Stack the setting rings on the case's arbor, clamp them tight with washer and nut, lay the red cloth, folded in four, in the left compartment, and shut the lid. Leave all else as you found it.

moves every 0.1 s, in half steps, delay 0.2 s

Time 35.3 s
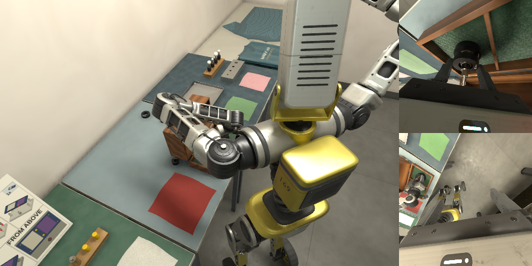C547 R604607470500600500593500536110e652575422 L515709447479587546409500459056e462630411

L500508502
L500506500e503498503
L502506500
L502506500
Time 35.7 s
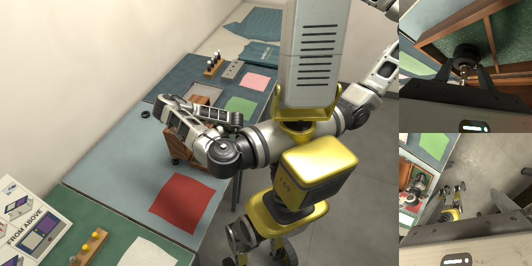C547 R604607470500600500593500536110e652575422 L515711447479587545409500459056e462631411

L500506500
L500504500
L500504500
L500506500
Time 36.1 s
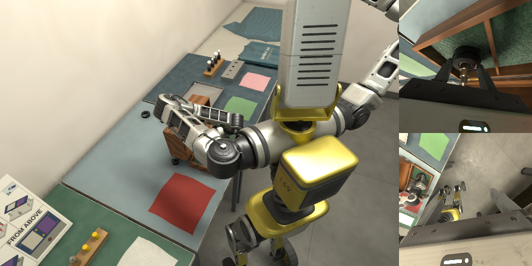C547 R604607470500600500593500536110e652575422 L515712447479586546409500459056e463632411

L500508500
L500500500
hold
hold
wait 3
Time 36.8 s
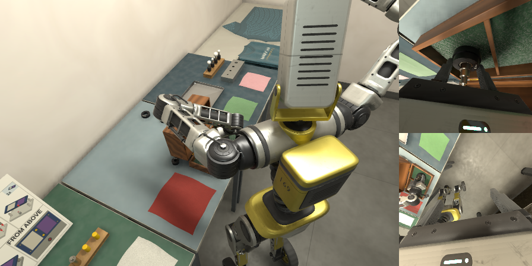C547 R604607470500600500593500536110e652575422 L515712447479586546409500459056e463632411

L500500500500500500517
hold
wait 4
L500478500
L500452498
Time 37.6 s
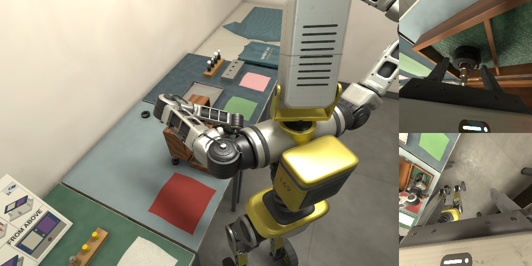C547 R604607470500600500593500536110e652575422 L515712447479586546409500459073e463632411

L498430498
L498418500e491444488
L498412502e488440483
L498412502e492444482
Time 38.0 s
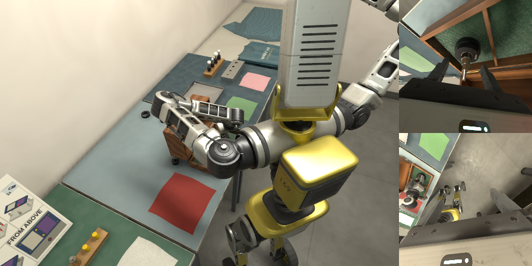C547 R604607470500600500593500536110e652575422 L515703447479586546409500459073e461626410

L494414501e489448477
L489414502e486452472
L483414502e481454465
L476416505500498498500e480458461
